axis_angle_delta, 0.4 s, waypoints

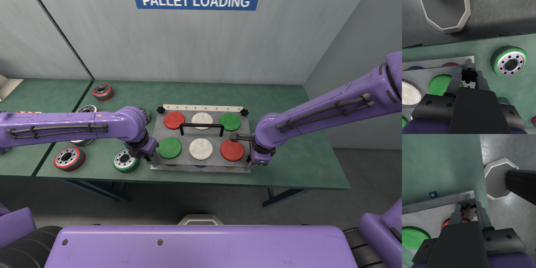R 353 -189 97, 0 -1 -100, -100 9 0, 34. L 367 195 104, -1 0 -100, 33 94 0, 34. Base. Head 0 57. Camera 120 1 645, 54 0 -84, 0 -100 0

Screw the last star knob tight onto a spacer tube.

right position: -0.1 0.0 0.1; rotation: 0.08 0.53 -0.84 0.3; gripper: 2.1
left position: -0.1 -0.1 0.0; rotation: 0.00 0.01 -1.00 5.5; gripper: 2.1
base: -0.1 0.0 0.0
